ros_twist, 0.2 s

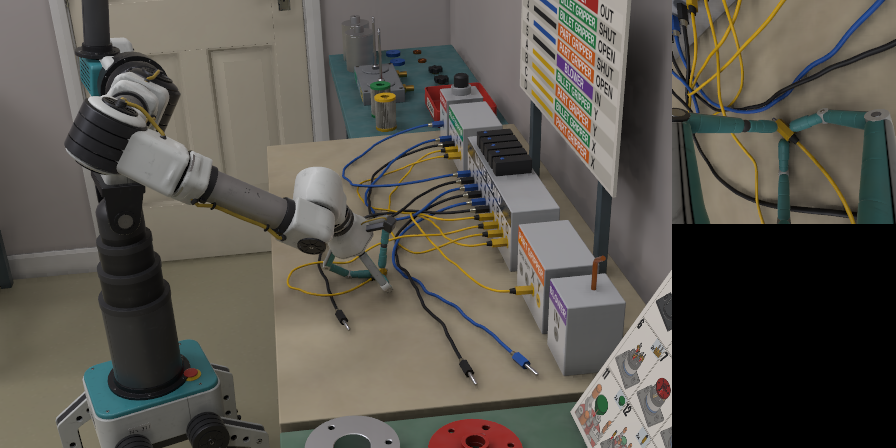R 390 -517 -11, 50 25 -83, -75 -36 -56, 20, tips 0 -16 166, 14 7 166, -15 8 166. Base. Camera -253 -1905 877, 33 83 -45, 91 -40 -6

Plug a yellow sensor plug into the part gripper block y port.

twist: {linear: {x: -0.001, y: -0.005, z: -0.001}, angular: {x: -0.03, y: 0.04, z: -0.03}}
gripper: {position: 0.021}
thumb: {thumb_x: 0.000, thumb_y: -0.006, thumb_z: 0.005}
index: {index_x: -0.008, index_y: -0.012, index_z: -0.001}
middle: {middle_x: 0.015, middle_y: -0.015, middle_z: -0.006}
cmd_vel: {linear: {x: 0.000, y: 0.000}, angular: {z: 0.00}}
